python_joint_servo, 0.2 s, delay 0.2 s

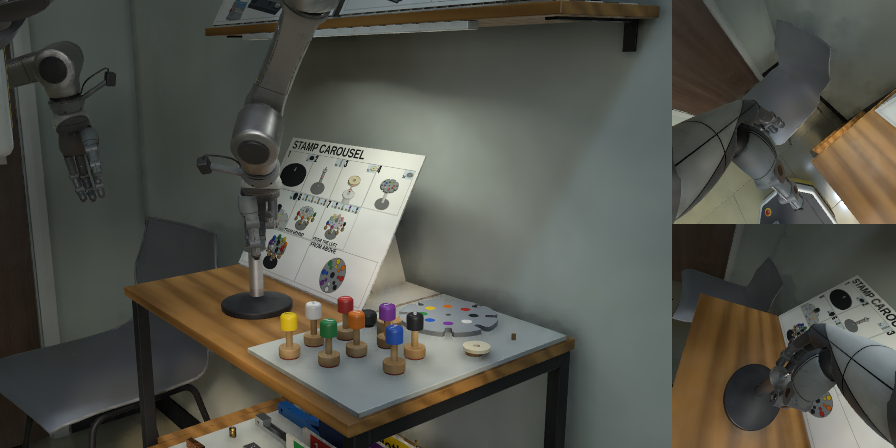R joints 100 26 -120 98 -142 19 -98, 543 42 913, 0 0 -100, 56 83 0, 36, tips 14 23 135, 26 74 136, 7 75 136, -11 44 71. L joints -4 67 5 130 -120 99 -64, 390 372 1003, 9 -49 -86, -20 -86 47, 104, tips 9 10 133, 25 -112 135, 6 -113 135, -11 -113 131. Torso joints 827. Base. Camera -110 -1051 1238, 59 78 -22, 79 -61 -1
right.servo_j([1.740, 0.450, -2.097, 1.709, -2.478, 0.336, -1.714])
right.gripper.move(0.036)
right.move_thumb(0.014, 0.023, 0.135)
right.move_index(0.026, 0.074, 0.136)
right.move_middle(0.007, 0.075, 0.136)
right.move_ring(-0.011, 0.044, 0.071)
left.servo_j([-0.068, 1.175, 0.080, 2.268, -2.090, 1.734, -1.125])
left.gripper.move(0.104)
left.move_thumb(0.009, 0.010, 0.133)
left.move_index(0.025, -0.112, 0.135)
left.move_middle(0.006, -0.113, 0.135)
left.move_ring(-0.011, -0.113, 0.131)
torso.move(0.827)
base.move(0.000, 0.000, 0.000)

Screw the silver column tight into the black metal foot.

right.servo_j([1.599, 0.448, -1.878, 1.776, -2.439, 0.918, -1.397])
right.gripper.move(0.018)
right.move_thumb(0.015, 0.039, 0.130)
right.move_index(0.025, 0.068, 0.133)
right.move_middle(0.007, 0.068, 0.133)
right.move_ring(-0.011, 0.044, 0.068)
left.servo_j([-0.070, 1.176, 0.081, 2.266, -2.090, 1.732, -1.127])
